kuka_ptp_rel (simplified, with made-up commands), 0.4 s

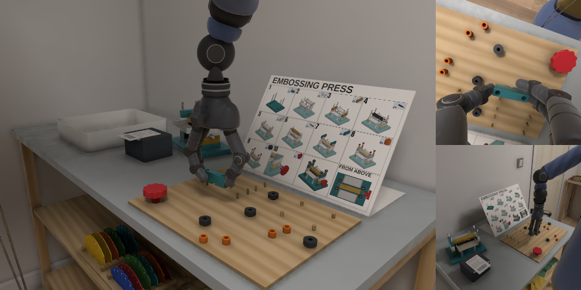R joints 79 58 -116 114 -60 -19 34, 565 -372 87, 0 0 -100, -31 95 0, 51, tips 0 -38 177, 15 23 175, -15 47 179. Torso joints 928. Base. Camera 107 -975 389, 58 76 -29, 79 -61 0

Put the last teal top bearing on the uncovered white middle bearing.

PTP_REL {A1 3.47, A2 -6.88, A3 1.82, A4 -1.03, A5 -4.28, A6 3.86, A7 -7.96}
GRIP(35.1)
SET_thumb({thumb_x 0.0, thumb_y 1.0, thumb_z 0.0})
SET_middle({middle_x 0.0, middle_y -1.0, middle_z 0.0})
